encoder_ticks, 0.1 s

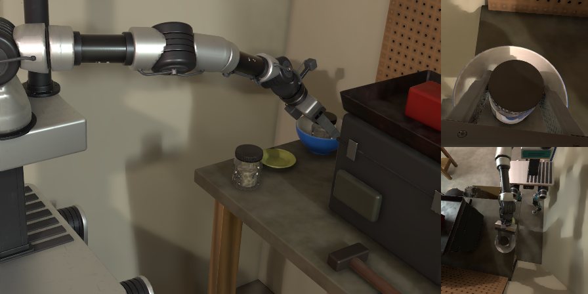R joints -66 88 50 43 -89 25 43, 125 860 56, 8 71 -70, 99 -12 0, 64. Torso joints 328. Camera 1368 -446 931, -70 53 -47, 57 82 7
1294,3047,2619,2542,1034,2336,2533,64,328

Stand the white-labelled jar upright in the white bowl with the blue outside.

1293,3048,2616,2544,1030,2334,2539,81,328
